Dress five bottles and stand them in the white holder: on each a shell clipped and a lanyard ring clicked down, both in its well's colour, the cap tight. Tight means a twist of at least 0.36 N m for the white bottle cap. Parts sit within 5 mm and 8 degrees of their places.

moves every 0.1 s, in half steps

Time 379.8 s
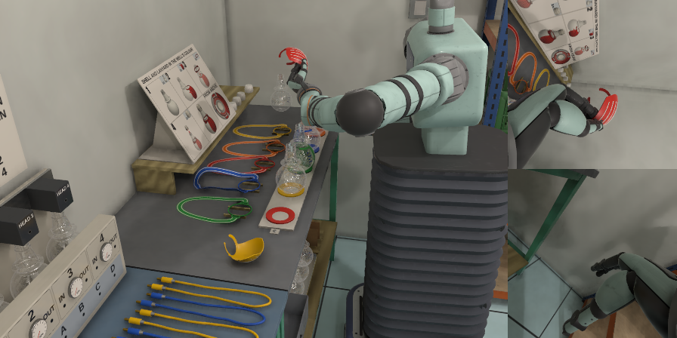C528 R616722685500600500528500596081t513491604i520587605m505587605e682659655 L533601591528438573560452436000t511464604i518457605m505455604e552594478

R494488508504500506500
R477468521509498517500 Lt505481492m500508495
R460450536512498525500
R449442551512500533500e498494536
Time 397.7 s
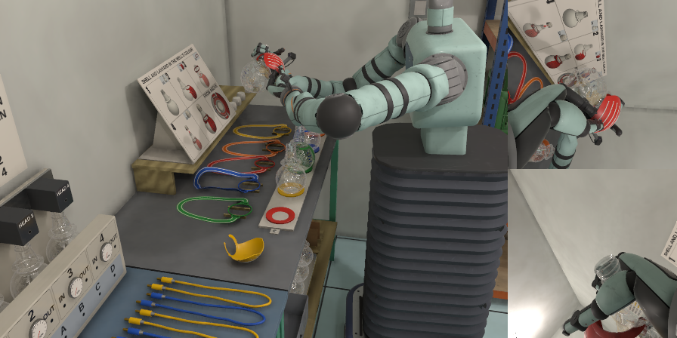C528 R510596621520436426406466505023t513491604i515528562m505525564e586654679 L518608602516447583573449453000t512465604i517457605m505455604e544599488

L489504509485480491500
L492502507485482491500
L496500504
L498498504496496498500
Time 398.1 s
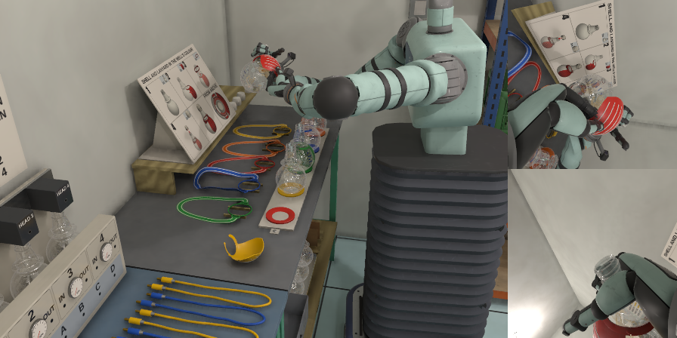C528 R510596621520436426406465505023t513491604i515528562m505525564e586653679 L515610603502455589574441469000t512466605i517457605m505455604e542591490

hold
L500496502i499512495
hold
L498498502502502502500
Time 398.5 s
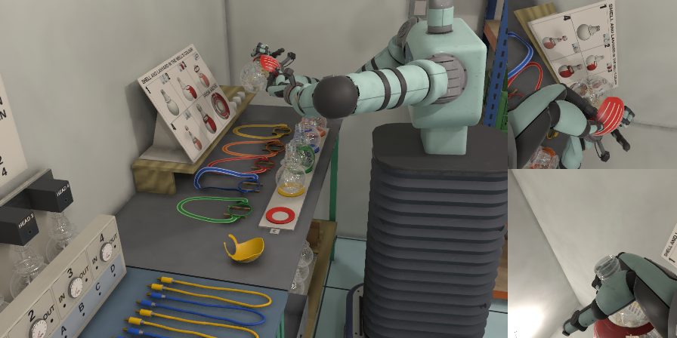C528 R510596621520436426406465505023t513491604i515528562m505525564e586653679 L515610603501456590574440469000t512466605i517456605m505455604e542591490

L494500502504504502500
L494502502506504502500
L494502500506506502500
L494504500504506504500
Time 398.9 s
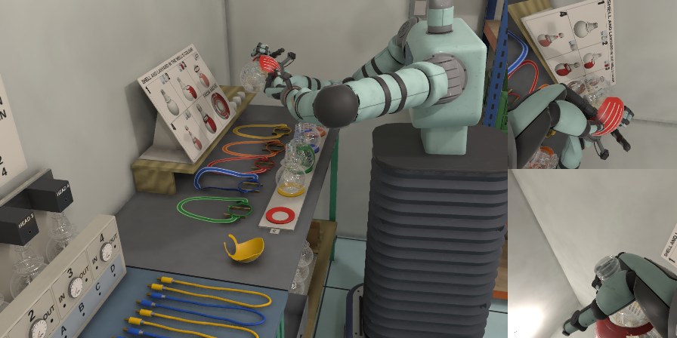C528 R510596621520436426406465505023t513491604i515528562m505525564e586653679 L514611603506452588574443464000t511466605i517456605m505455604e543596489

L494502500504504502500
hold
hold
hold
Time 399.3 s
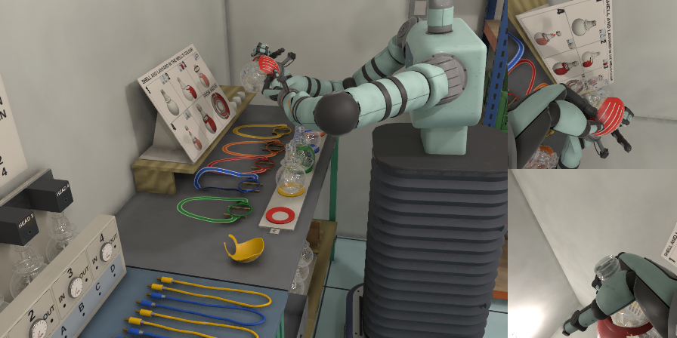C528 R510596621520436426406465505023t513491604i515528562m505525564e586653679 L513611602509451587573444461000t511466605i517456605m505455604e543599489

L500500504498498500500
L498500504
L496498506498496500500
L496500506
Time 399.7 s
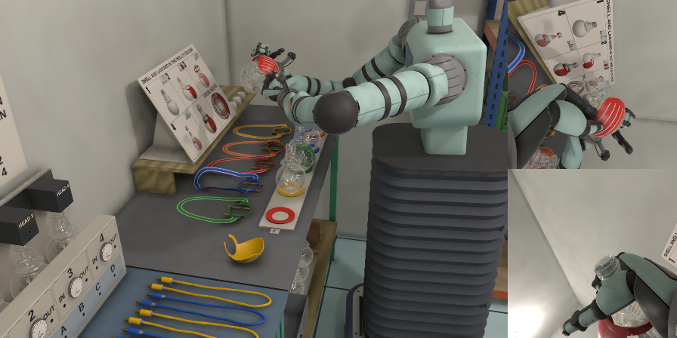C528 R510596621520436426406465505023t513491604i515528562m505525564e586653679 L513612603508452587574444462000t511466605i517456605m505455604e543598489

L498500506498496498500
L498498506
L498496506498498500500t504477490
L498496506498498500500
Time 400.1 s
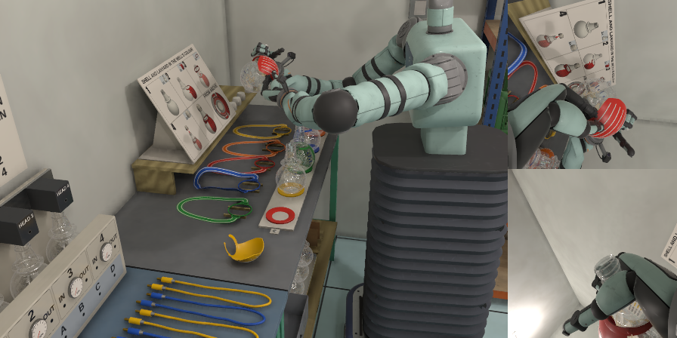C528 R510596621520437425406465505023t513491604i515528562m505525564e586653680 L512612603507452588574443463000t511467605i517456606m505456604e542598490

hold
L500494504
hold
L498498504502502502500
L496500502504504502500
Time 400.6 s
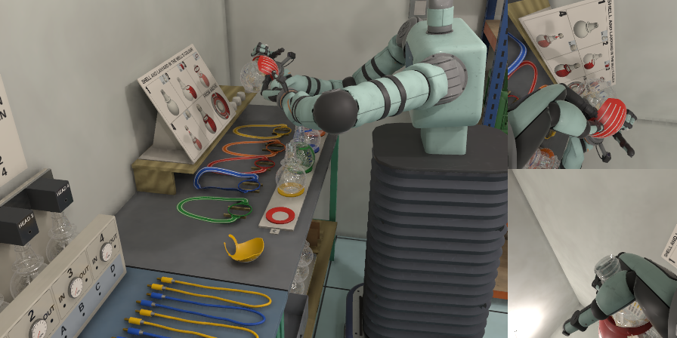C528 R510596621520437425407465505023t513491604i515528562m505525564e586653680 L512612603507452587574443463000t511467605i517456606m505455604e543599489

L496502500504506502500
L494502500506506502500
L494502500506504502500
L496502500504504504500
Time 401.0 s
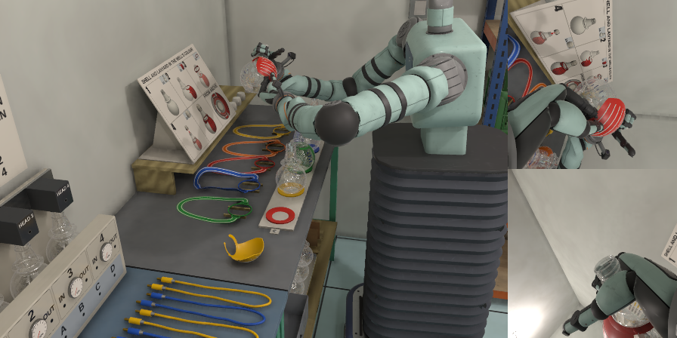C528 R510596621520436425406465505023t513491604i515528562m505525564e586653679 L511613602512449585573447457000t511466605i517456605m505455605e543605489

hold
L500498500
hold
hold
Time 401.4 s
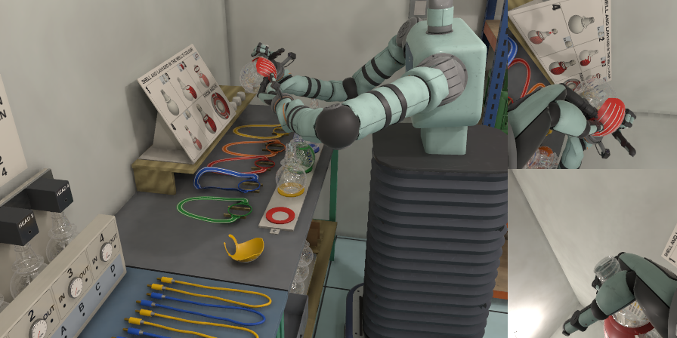C528 R510596621520436426406465505023t513491604i515528562m504525564e586653679 L511614602514448584573448455000t511466605i517456605m505455605e543606489

L502498500t504483494i500511496m499506497
L504496498t501494498i500503499m500502499
L504496498t500501500i499499500m500499500
L506496498500500500500t500501500i499499500
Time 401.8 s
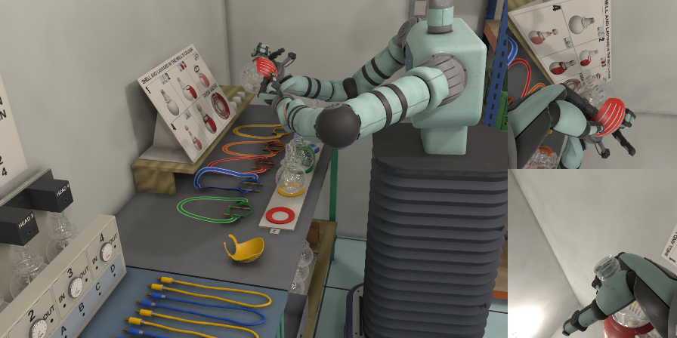C528 R510596620520436426406465505023t513491604i515528562m504525564e586654679 L511613602514448584573448456000t511468605i517455606m505455605e544606488

L506498498t500502500i499498500m500498500
L504498498t500502500i499498500m500497500
L500502494t500505499i499495499m500494499
L499506492t501504500i501495499m500493500
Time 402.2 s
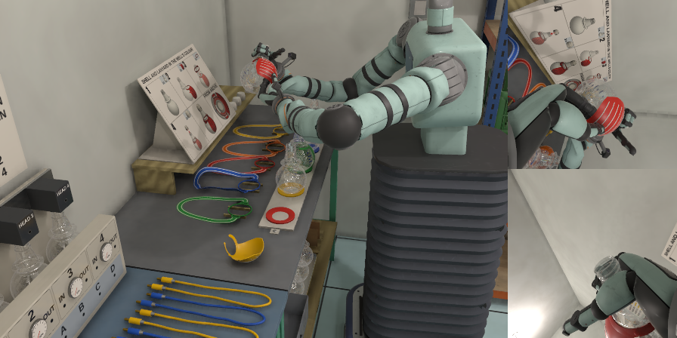C528 R510596620520436426406465505023t513491604i515528562m504525564e586654679 L511614601514448584573448456007t511471604i516451606m505451605e544606488

L497508490t502503500i502495499m500493500
L497508488t502501500i504497499m501494500
L497510484
L497510480i503501499
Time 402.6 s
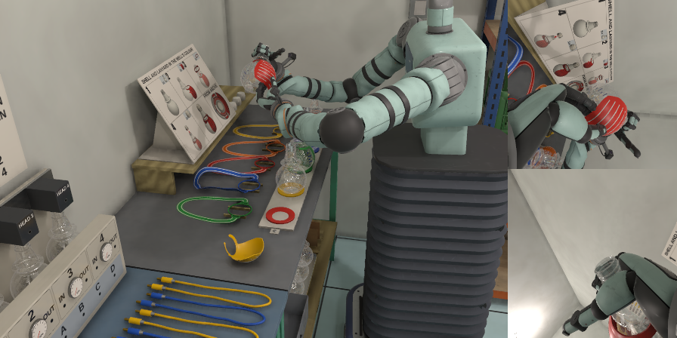C528 R510595620520435426406465505023t513491604i515528562m505525564e586654678 L510617598514448584573448455015t512472604i520445605m506444605e545607486

L500510476i502504499
L506510472i501503500m500502500
L510508471i499502501m500505500
L512504471
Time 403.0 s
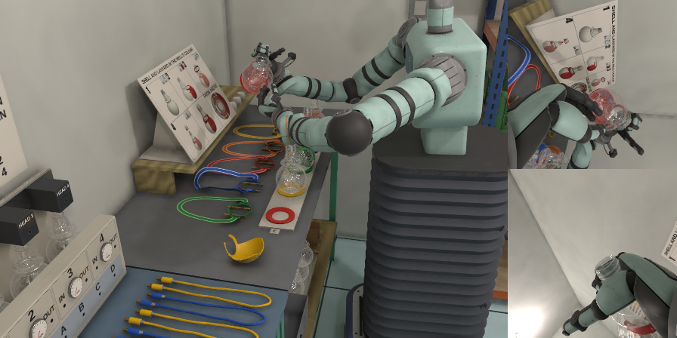C528 R510595620520435426406466505023t513491604i515529562m505525564e586654679 L511619591514448584573448456012t513472604i521449605m506447605e549607482

L509500483
L504498496
hold
hold
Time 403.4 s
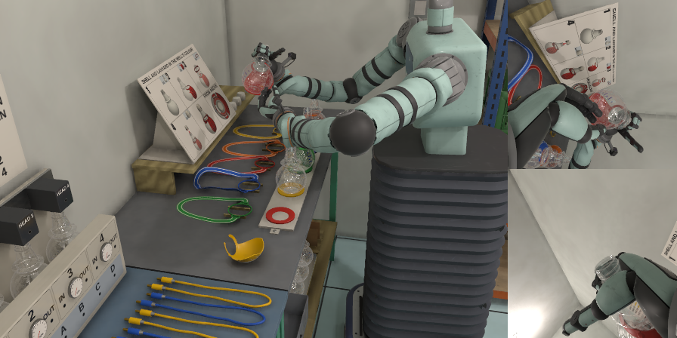C528 R510595620520435426406466505023t513491604i515529562m505525564e586654679 L511620590514448584573448455010t513472604i520449605m506449605e550606480

hold
L504496500
hold
L504496500
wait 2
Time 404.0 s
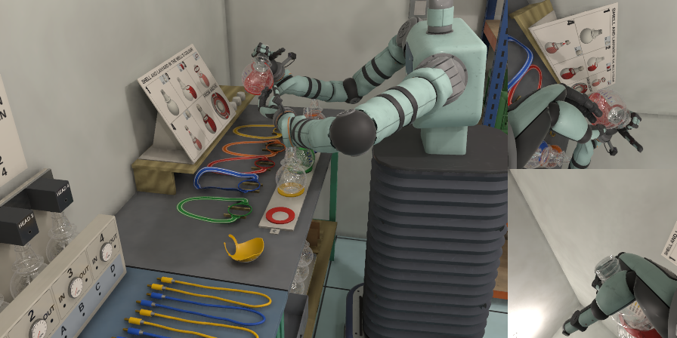C528 R510595620520435426406466505023t513491604i515529562m505525564e586654679 L511619590514448584573448455010t513472604i520449605m506449605e550606480

R498504476517496487500 L503500490487494509500t500503500i500497500m500497500
R491514449532494474500 L499504478473488520500t500509500i500491500m500491500e515474481
R488520431540498474500 L499514458464486526500i500492500
R487524417543504481500 L498526438458486529500
